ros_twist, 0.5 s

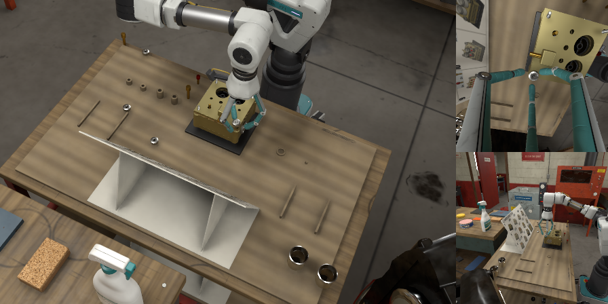R 516 66 126, 0 0 -100, -98 21 0, 37, tips 0 -25 199, 22 13 200, -22 13 200. Base. Camera 1302 418 1250, -51 -24 -83, -51 86 7

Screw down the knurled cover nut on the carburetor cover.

twist: {linear: {x: -0.002, y: 0.003, z: 0.000}, angular: {x: 0.00, y: 0.00, z: 0.00}}
gripper: {position: 0.028}
thumb: {thumb_x: 0.000, thumb_y: 0.008, thumb_z: 0.000}
index: {index_x: -0.006, index_y: -0.005, index_z: 0.000}
middle: {middle_x: 0.007, middle_y: -0.006, middle_z: 0.000}
cmd_vel: {linear: {x: 0.000, y: 0.000}, angular: {z: 0.000}}
